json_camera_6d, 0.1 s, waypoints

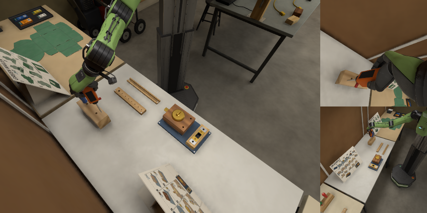R -298 -61 674, -14 24 96, -88 42 -23, 36, tips 15 21 124, 21 71 126, 4 72 125, -12 71 122. Base. Camera 806, 1 -54 -84
{"arm": {"position": [-0.298, -0.061, 0.674], "rotation": [0.460, 0.875, -0.151, -0.877, 0.422, -0.229], "gripper": 0.036, "thumb": [0.015, 0.021, 0.124], "index": [0.021, 0.071, 0.126], "middle": [0.004, 0.072, 0.125], "ring": [-0.012, 0.071, 0.122]}, "base": [0.000, 0.000, 0.000]}

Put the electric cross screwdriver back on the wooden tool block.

{"arm": {"position": [-0.328, -0.063, 0.681], "rotation": [0.399, 0.903, -0.162, -0.909, 0.365, -0.201], "gripper": 0.022, "thumb": [0.015, 0.057, 0.111], "index": [0.020, 0.050, 0.119], "middle": [0.004, 0.062, 0.122], "ring": [-0.011, 0.064, 0.120]}, "base": [0.000, 0.000, -0.001]}
